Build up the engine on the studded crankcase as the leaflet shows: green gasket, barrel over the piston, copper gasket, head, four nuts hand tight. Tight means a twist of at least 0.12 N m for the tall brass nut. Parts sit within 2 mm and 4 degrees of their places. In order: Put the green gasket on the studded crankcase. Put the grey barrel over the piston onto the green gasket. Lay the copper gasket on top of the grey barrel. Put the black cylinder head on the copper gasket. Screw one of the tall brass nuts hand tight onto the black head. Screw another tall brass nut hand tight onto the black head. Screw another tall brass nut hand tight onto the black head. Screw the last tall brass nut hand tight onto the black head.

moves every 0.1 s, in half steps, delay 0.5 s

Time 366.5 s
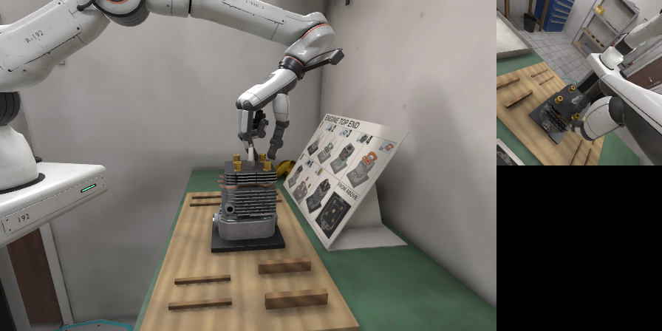C516 R507538405500600500409501457009t521545677i522588678m509562604r486557590l469556581e435455401

R497498497500502500500t500505500i501495500
R497498497500508500500i501495500
R497498497500518500500t500507498i500494498r500500499l500500499
R497498500502544499500t501513496i501489496m500500495r500500496l500500496
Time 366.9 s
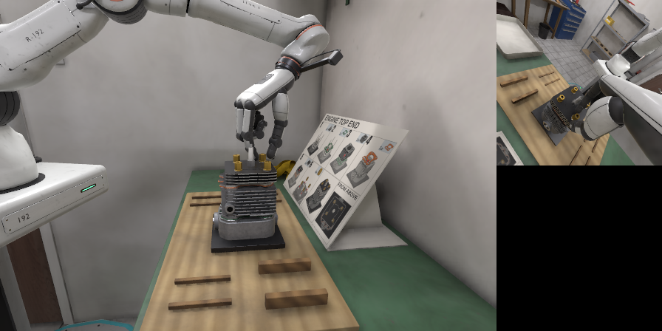C516 R507538405501600499411500455009t521545677i522588678m509562605r486557593l470556584e435455402

R497500500502572499500t501510497i501493497l501501496
R497500500503588500500t501511496i501491497r500500496l501501496
R497498500503596500500t502514496i502488496m500500496r500500496l501501496
R497498500503598500500t502517495i503484495m500500496r500500496
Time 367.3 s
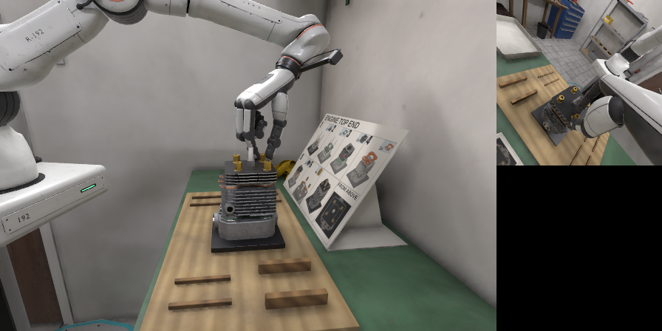C516 R507538405501600499410500457002t521550677i523584678m509562605r486557594l470556584e435455402

R497496500504602499500t502519494i503482494m500500496r500501496l500501497
R497496500504598499500i503483494m500500496r499501496l500501497
R497496500503600497500t502517494i502486495m500500496r499501496l500501497
R498496501503598497500t502515495i502488496m500500496r499501496l500501497
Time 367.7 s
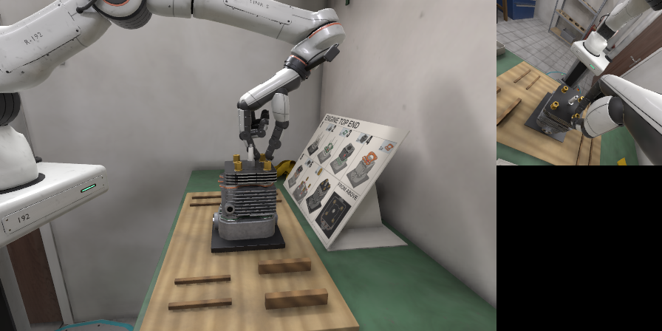C516 R507538405501600498401501512000t521552676i523582677m509562600r486557589l470557580e438458393

R500496500503598495500t501513496i501490497m500500496l500501497
R500496500503598495500t501512496i501491497m500501496r500502498
R499496498502592496500i501492497r500502498
R499496498500556494500t501511497
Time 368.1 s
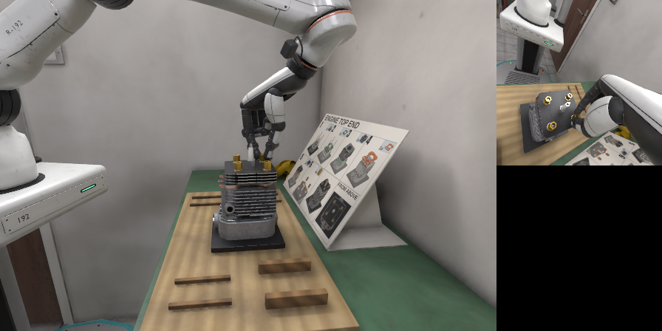C516 R507538405499600498436501577000t521552676i523581677m509563595r486558584l470558576e430447384

R499496498500520494500i501493498r500502499
Rt501513496i501490497
Rt501514496i501489497
R500496500499496498500t500510497i501491497
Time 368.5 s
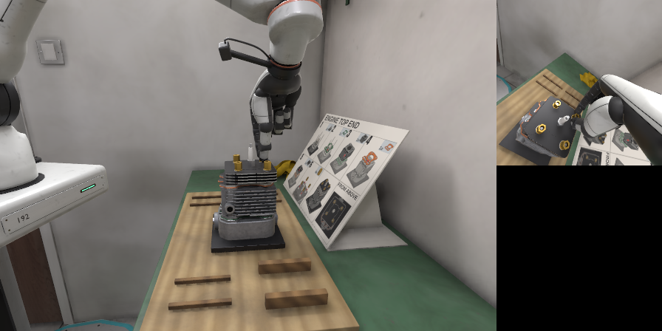C516 R507538405499600499506501600000t522551676i523581677m510563590r486559580l469559572e414432380

R500496500499484498500t500503499i500497499
R500498500500468500500t500499500i500501500r500499500
R498498501500440500500t500498500i500502500
R498498501500416500500t499498500i500502500
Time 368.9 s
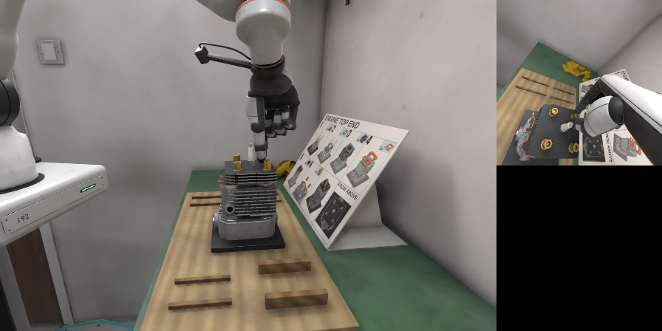C516 R507538405500600499523500597000t522552676i523582678m510564589r486561579l469559572e411430380

R497500500498402501500t499498500i500502500
R497502500498400501500t499498500i500503500
R497502500500402503500
R496502498498400504500t500497500i500501500m500499503r500500502l500499502
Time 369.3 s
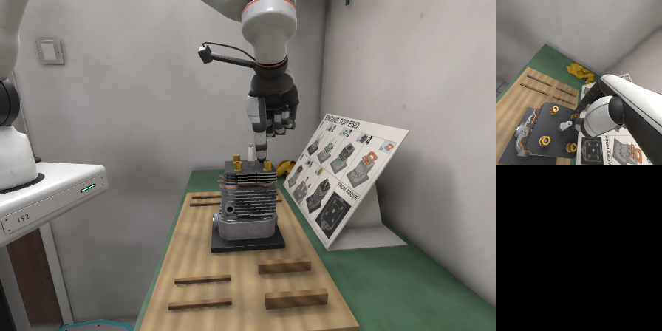C516 R507538405501600499506501600002t523550677i523583678m510564589r486561580l469559572e417434380

R497502497497400503500i499500500r500499502
R497502497496400501500i499501500m499498510r500498508l501497507
R497502497496400501500t499499500m499499507r500498506l501498505
R497500497496400501500l501497505
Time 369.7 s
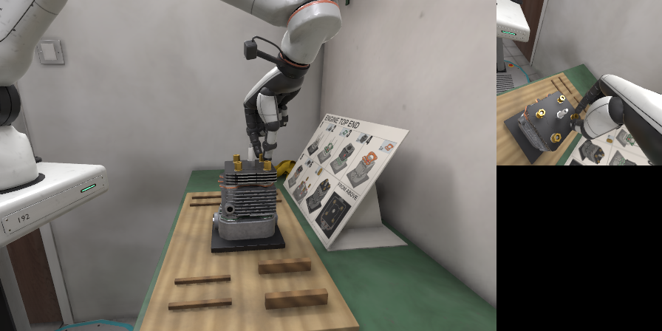C516 R507538405502600500440501580007t522547677i523586678m510564589r486560580l469559572e432448385

R496498495496412501500m500500503r500500503l501498504
R496498495496424501500m500500503
R497498497496452501500m500500503r500500503
Rm500500503r499500503l500501502
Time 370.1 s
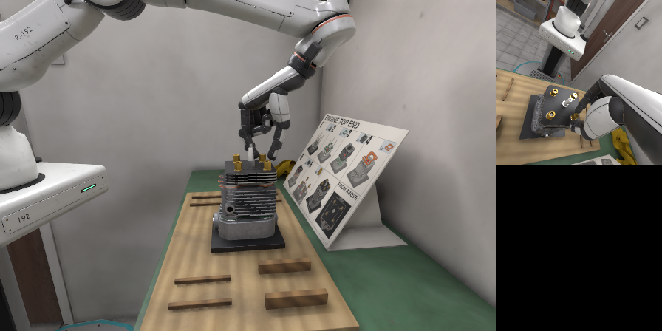C516 R507538405502600501404501527009t522545677i522587678m509562593r486559583l469557575e437456392

R497496497m500500503
Rm500500503r500500503l500501502
Rt500503500i500498500m500501503r500499502
Rt500506500i500496500
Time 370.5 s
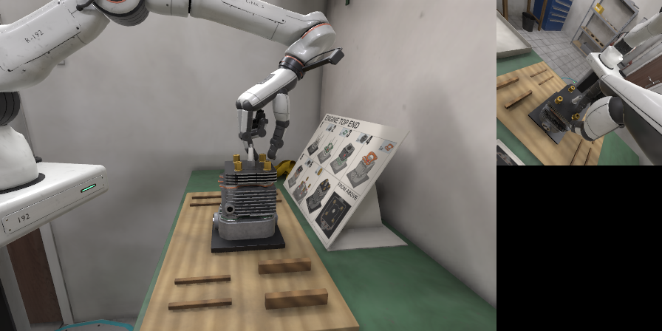C516 R507538405501600501407501462009t521545677i522588678m509561600r486558589l470554581e435456400

hold
R497498497500502500500t500505500i500496500
R497498497500504500500t500505500i500496500
R497500497500510500500t500500499i500496500
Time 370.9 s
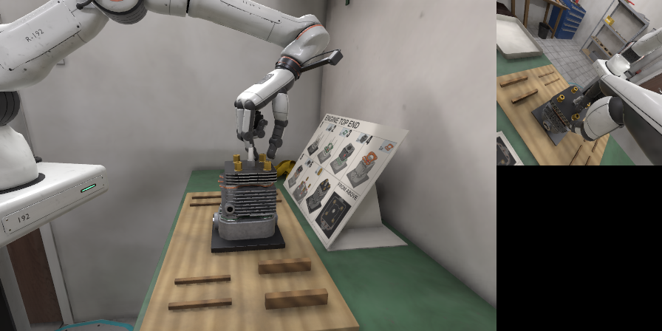C516 R507538405501600499411500455009t521545677i522588678m509561603r486558592l469555583e435455402

R496500498500518500500t500502499i500499500
R497500500503538500500t502514496i502488496m500500498r500500498l501501499
R497498500503556500500t503527491i504478491m500499495r500500496l501501496
R499500498502562499500t504534486i506469486r500500496
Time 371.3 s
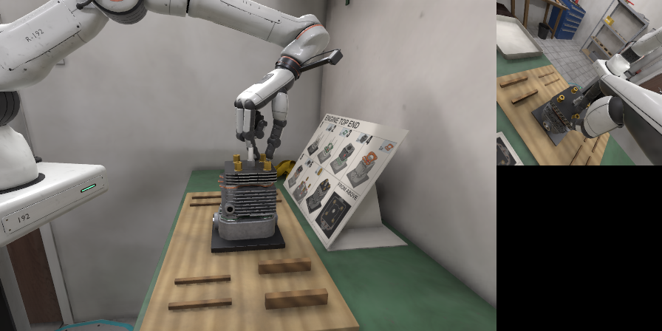C516 R507538405501600499410500456002t521550677i522585678m509562605r486557594l469555584e435455402

R497500500502566499500m500500495r500500496l501501496
R497498500503566500500m500500495r500500496l501501497
R497498500503566500500r500501496l501501497
R497498500503566500500m500500496r500501496l500501497
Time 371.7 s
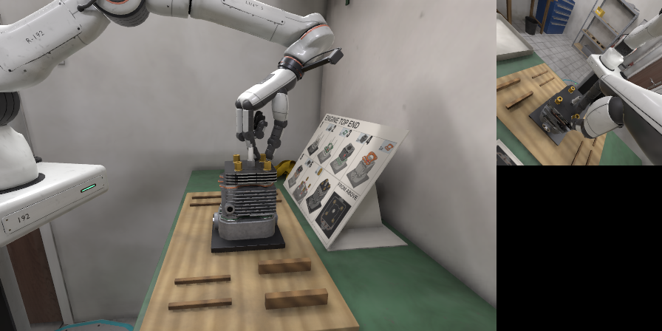C516 R507538405501600499403500476000t521552677i523582678m509562604r486557593l470556584e437458398

R497496500502564499500t505532487m500500496r500501496l500501497
R497496500502564499500
R497496500503564497500m500500496r500501496l500501497
R497496500503564497500
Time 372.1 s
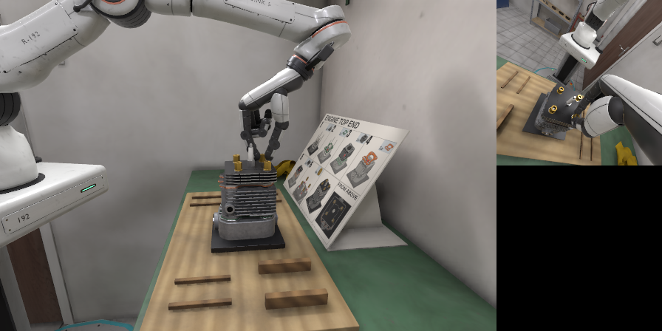C516 R507538405500600499403501525000t520553676i523581678m509562597r486557587l470557578e438457392

R497496500503564497500m500501497r499501497l500501498
R499496498503562497500m500502498r499502498
R500496500502562496500
R500496500500566497500
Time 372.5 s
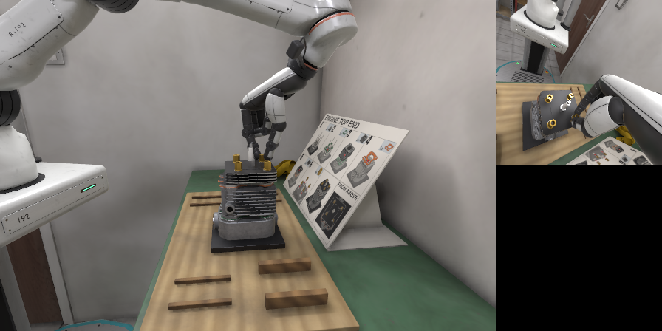C516 R507538405500600498423501564000t521553676i523581678m509562594r486558583l470558575e435452387

R500496500500562497500
R502496499502536496500t508533487m500500499r500501499
hold
hold
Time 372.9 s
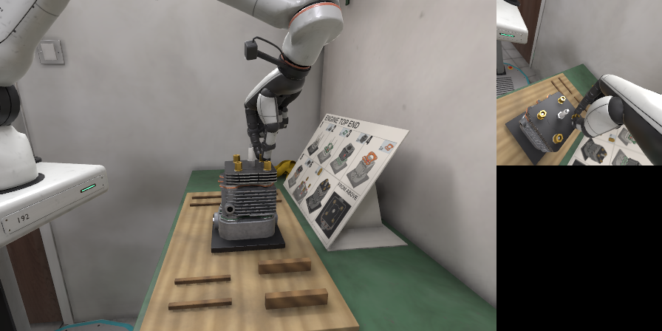C516 R507538405499600499467501594000t520553676i523581678m510564590r486560580l469559573e423440381

Rt508525491i504477491
Rt502509498i501492498
R502496499499496498500t500499500i500501500
R502496499499488498500i500501500
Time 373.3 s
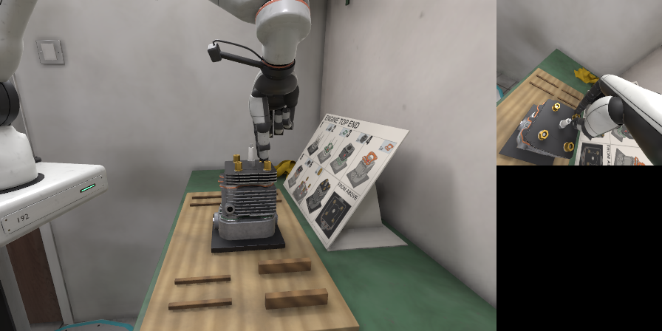C516 R506538405500600499502501600000t517553676i523581677m510564590r486560580l469559573e417434380

R500496500500460500500t500498499i500502499
R498498501500430500500
R497502500500416500500t501493500i499505500m500500503r500499502l500499502
R497502500498420501500t502492500i498506500l500500504
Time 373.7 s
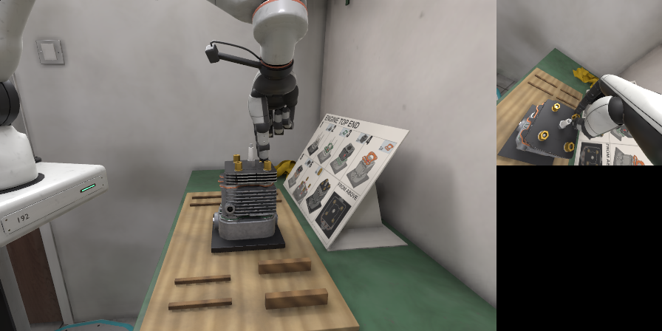C516 R507538405500600500502500600000t518552676i523582678m510564589r486561579l469559573e416434380

R496500498498450501500t503494501i499505501m499498510r500497509l500499505
R497500497500480503500t502499500i499501500m499496509r500498506l501497508
Rm499499509r500499504
Rt501501500i500499500m500500507r500500503l501499503
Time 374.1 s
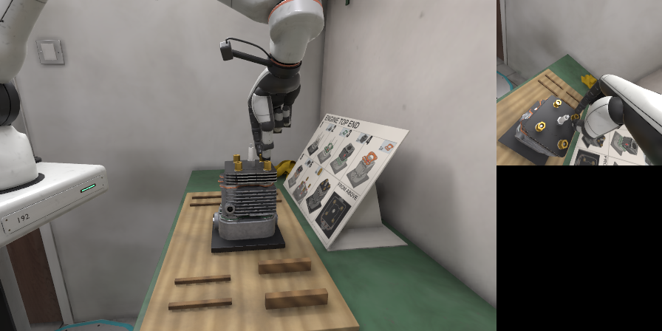C516 R507538405501600500475501597003t518550676i523584677m510564589r486561579l469559572e422439381

R496498498498504501500m500502505l501500503
R497498497500522500500m500500503r500500503
R498498494500538500500m500500502r500500503
R496496493500528500500r500500503l501499501
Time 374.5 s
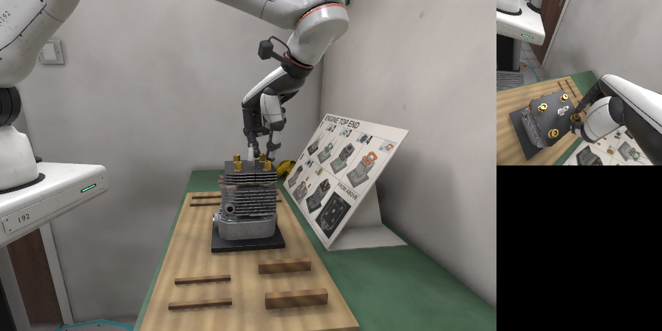C516 R507538405501600500440501580011t520543676i522590678m509561599r486558587l469557580e430447384

R497496497r500500503
Rr500499502
hold
Rt500502500i500497500
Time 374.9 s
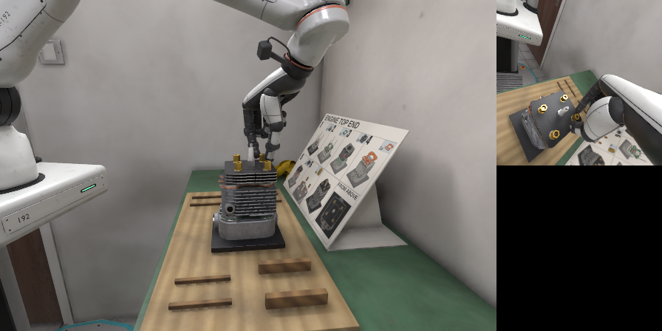C516 R507538405500600500450500586011t521544676i522590678m509562604r486558590l470556584e428444382

Rt500504500i500495500
R497498500502502499500t500504500i500495500
Rt500504500i500495500
R496498498499504498500t500504500i501495500
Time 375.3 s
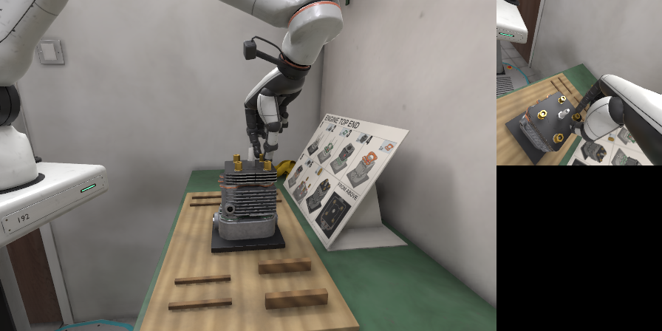C516 R507538404500600499457500590011t521544676i522589678m509561605r486557593l470555584e427443382

R497498497500510500500t500504500i500499500
R497498497500518500500t500504500
R497498497500532500500t500504500
R499498498500546500500t500504500
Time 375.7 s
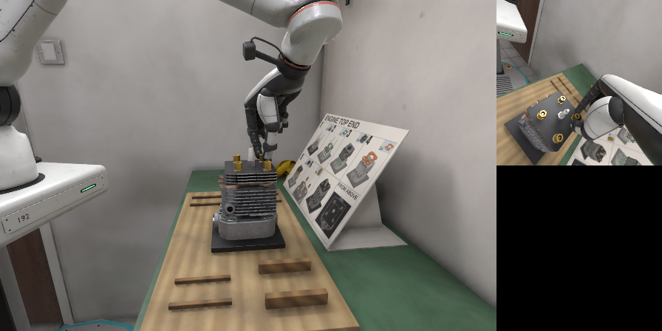C516 R507538405501600500458500591005t521547676i522585678m509561605r486557594l470555584e427443382

R499498498502552499500t500505499i501492498m500500499
R499496498500552497500t502517494i503480493m500500496r500501497l500501497
R499496498500552497500t504528488i506469487m500499495r500500496l501500496
R500496497500548497500t505532486i506466485m500500495r500500496l501501496
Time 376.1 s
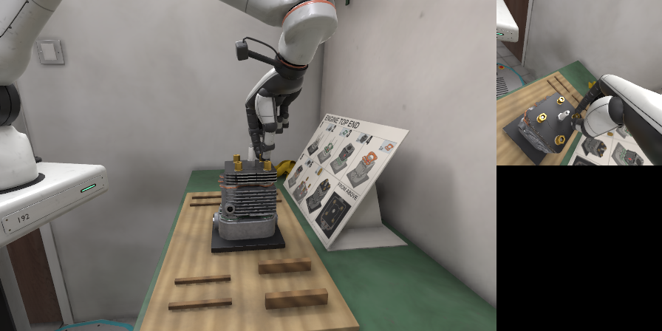C516 R507538404500600499467501595000t521551677i522585679m509562606r486557594l470555584e425441381

R497496497500530497500t507532487m500500495r500500496l501501496
Ri499467485m500500495r500500496l501501496
Rt510530487m500500496r500501496
Rt512531487i503468486m500500496r500501496l500501497
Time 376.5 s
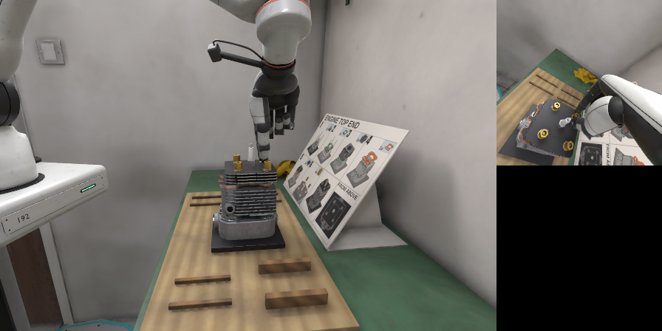C516 R507538404500600499506501600000t519553676i523583678m509562603r486557592l470556583e417434380

Rt510524491i503475490r500500498
Rt503509498i502491498m500500501r500500501l500500501
Rt499500500i501500500
R503496497500496500500t499499500i501501500r500500502
